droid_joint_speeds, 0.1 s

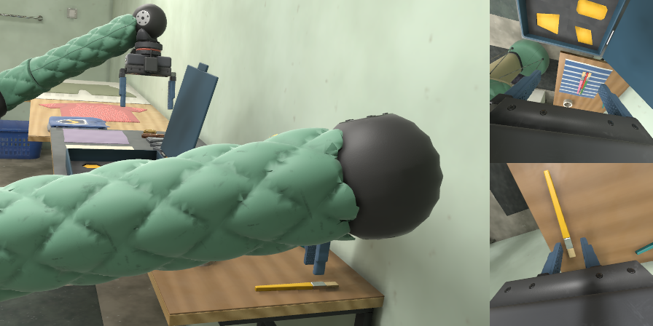R joints 110 29 -109 98 -74 77 73, 788 -25 47, 0 0 -100, 14 99 0, 35. L joints 93 78 -61 109 112 -114 -56, 597 536 252, -2 -21 -98, 100 -9 0, 110. Torso joints 480. Camera 215 -846 476, 43 87 -24, 90 -41 11

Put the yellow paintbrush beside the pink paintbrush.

[-0.05, 0.01, -0.02, -0.04, -0.05, -0.04, -0.04, 0.71, 0.00, 0.00, 0.00, 0.00, 0.00, 0.00, 0.00, 0.00, 0.000]
